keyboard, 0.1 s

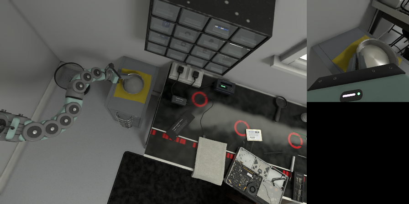R -50 1065 471, 75 61 25, 54 -35 -76, 7. Base. Camera 1719, 11 96 26, 99 -12 0

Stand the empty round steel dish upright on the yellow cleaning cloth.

> x7
